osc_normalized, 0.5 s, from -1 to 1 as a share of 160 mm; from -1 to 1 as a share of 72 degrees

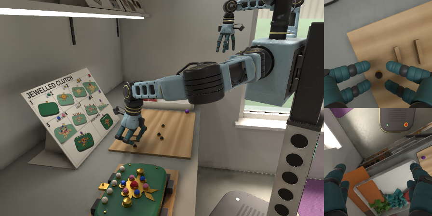R 365 -248 327, 0 0 -100, 0 100 0, 112, tips 19 -66 131, 19 66 131, -19 66 131, -19 -66 131. L 410 472 29, 14 2 -99, 15 -99 0, 22, tips 19 19 109, 19 -19 109, -19 -19 109, -19 19 109. Base. Camera -167 1001 476, 58 -73 -36, -78 -62 0

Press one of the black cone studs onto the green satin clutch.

[0.000, 0.000, 0.000, 0.000, 0.000, 0.000, -1.00, 0.000, 0.000, 0.000, 0.000, 0.000, 0.000, 0.000, 0.000, 0.000, 0.000, 0.000, 0.000, 0.009, -0.011, -0.101, 0.000, 0.000, 0.000, 0.60, 0.000, 0.000, 0.000, 0.000, 0.000, 0.000, 0.000, 0.000, 0.000, 0.000, 0.000, 0.000, 0.000, 0.000, 0.000]
